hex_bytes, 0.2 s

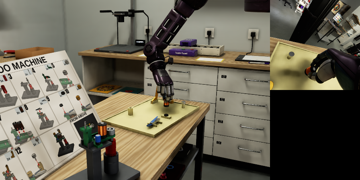R 120 348 1117, 0 100 0, 36 0 -93, 14, tips 13 25 104, 20 52 105, 5 50 106, -8 35 50, -18 34 45. Base. Camera 402, 0 27 96, 100 0 0

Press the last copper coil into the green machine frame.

800800800800800800FF6800800800800800800800800800800800800800800800800800800
